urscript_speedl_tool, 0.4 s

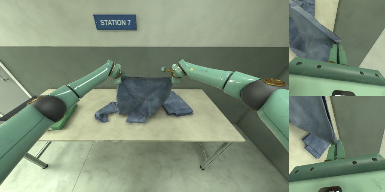R 194 312 631, 1 62 79, 0 -79 62, 4. L -165 313 635, 2 61 80, 1 -80 61, 4. Base. Head 0 37. Camera 1556, 0 60 80, 100 0 0

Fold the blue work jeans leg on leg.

speedl(in_tool([0.000, -0.085, 0.067, 0.00, 0.00, 0.00]), a=5) # right
rq_move(255) # right
speedl(in_tool([0.001, -0.085, 0.067, 0.02, 0.01, 0.01]), a=5) # left
rq_move(255) # left
set_base([0.000, 0.000, 0.000])
set_head([0.00, 0.00])
